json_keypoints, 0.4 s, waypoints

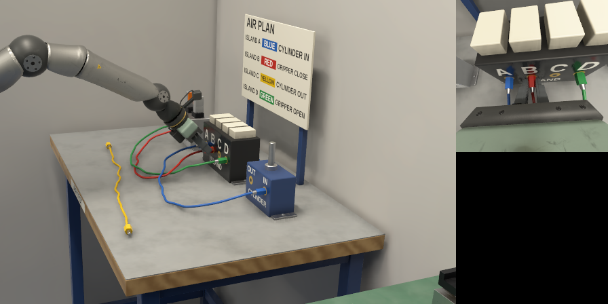R 855 44 67, 68 3 -73, 2 -100 -3, 14. Camera 215 -1572 626, 38 87 -31, 92 -39 3
{"arm": {"points": [772.8, 39.7, 154.8, 854.3, 61.0, 67.6, 855.1, 26.5, 66.8]}}

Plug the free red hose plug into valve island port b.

{"arm": {"points": [770.9, 40.6, 155.2, 851.9, 69.8, 67.8, 853.0, 19.3, 66.6]}}
